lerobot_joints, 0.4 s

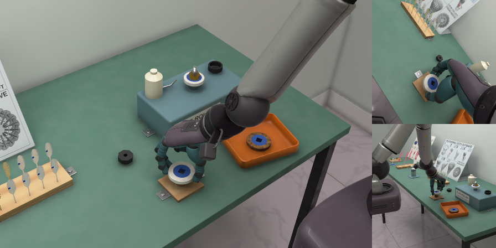R joints 6 38 35 128 30 -21 -49, 422 208 43, 0 0 -100, 83 56 0, 49, tips 15 11 124, 24 75 125, 6 76 125, -10 41 58, -21 40 53. Torso joints 630. Camera -166 581 791, 63 -41 -66, -51 -86 4
{"j1.pos": 5.6, "j2.pos": 38.3, "j3.pos": 34.8, "j4.pos": 128.1, "j5.pos": 29.6, "j6.pos": -20.5, "j7.pos": -48.9, "grip.pos": 51, "thumb_x.pos": 14.8, "thumb_y.pos": 11.3, "thumb_z.pos": 124.3, "index_x.pos": 24.2, "index_y.pos": 74.7, "index_z.pos": 125.4, "middle_x.pos": 6.1, "middle_y.pos": 75.9, "middle_z.pos": 125.1, "ring_x.pos": -10.1, "ring_y.pos": 41.3, "ring_z.pos": 58.3, "little_x.pos": -21.4, "little_y.pos": 40.2, "little_z.pos": 52.9, "t1.pos": 629.9}

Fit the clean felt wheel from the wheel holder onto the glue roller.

{"j1.pos": 4.2, "j2.pos": 30.6, "j3.pos": 32.9, "j4.pos": 128.2, "j5.pos": 33.8, "j6.pos": -13.9, "j7.pos": -49.3, "grip.pos": 36, "thumb_x.pos": 15.9, "thumb_y.pos": 30.3, "thumb_z.pos": 121.7, "index_x.pos": 23.0, "index_y.pos": 64.4, "index_z.pos": 123.6, "middle_x.pos": 6.4, "middle_y.pos": 66.4, "middle_z.pos": 123.2, "ring_x.pos": -10.1, "ring_y.pos": 41.5, "ring_z.pos": 56.6, "little_x.pos": -21.2, "little_y.pos": 40.8, "little_z.pos": 51.9, "t1.pos": 629.9}
